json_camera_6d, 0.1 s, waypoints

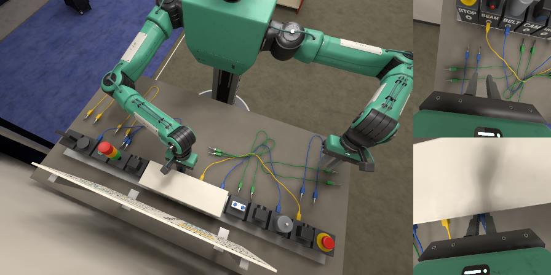R -102 131 770, -10 59 80, -93 -34 13, 14. L 416 98 655, -12 62 77, -93 -34 13, 21. Base. Camera 819, 2 -40 -91
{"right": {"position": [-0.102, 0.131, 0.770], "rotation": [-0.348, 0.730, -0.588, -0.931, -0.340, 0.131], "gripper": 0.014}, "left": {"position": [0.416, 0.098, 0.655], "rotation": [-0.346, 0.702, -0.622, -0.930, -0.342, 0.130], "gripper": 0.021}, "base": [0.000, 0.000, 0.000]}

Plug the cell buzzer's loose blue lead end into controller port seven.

{"right": {"position": [-0.106, 0.140, 0.766], "rotation": [-0.355, 0.717, -0.600, -0.929, -0.344, 0.139], "gripper": 0.000}, "left": {"position": [0.415, 0.100, 0.655], "rotation": [-0.347, 0.702, -0.622, -0.930, -0.344, 0.131], "gripper": 0.021}, "base": [0.000, 0.000, 0.000]}
